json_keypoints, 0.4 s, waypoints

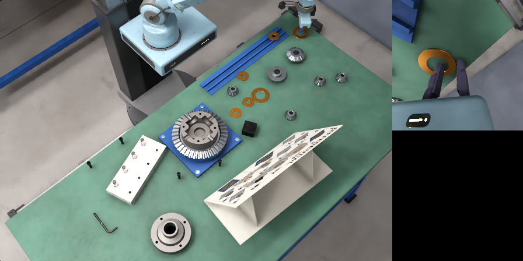R 439 451 14, 0 0 -100, -73 68 0, 26. Base. Camera 1175 -712 1453, -39 30 -87, 66 75 -4
{"arm": {"points": [439.2, 451.3, 134.4, 456.0, 435.0, 14.4, 422.1, 466.6, 14.3]}, "base": [0.0, 0.0, 0.000]}

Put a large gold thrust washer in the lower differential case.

{"arm": {"points": [439.5, 451.4, 131.5, 456.4, 435.0, 11.6, 422.5, 466.7, 11.5]}, "base": [0.0, 0.4, 0.000]}
